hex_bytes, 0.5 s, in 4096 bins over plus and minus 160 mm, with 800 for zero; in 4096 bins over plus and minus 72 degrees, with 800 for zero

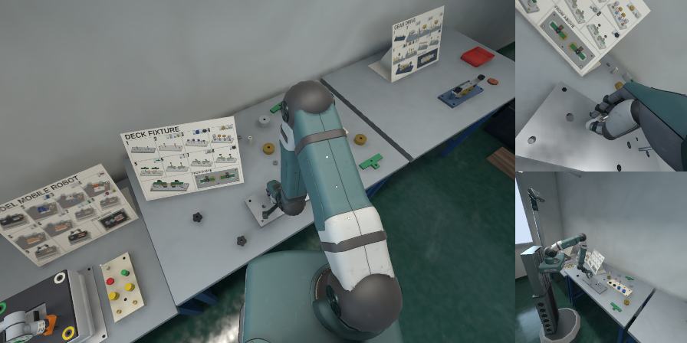R 62 889 429, 1 100 6, -28 -5 96, 7, tips 16 36 124, 24 55 125, 6 60 125. Base. Head 2 58. Camera 947, 0 85 53, 100 0 0

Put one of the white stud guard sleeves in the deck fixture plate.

800800800800800800D0C80273D82B80B86380B804897823800800800800800
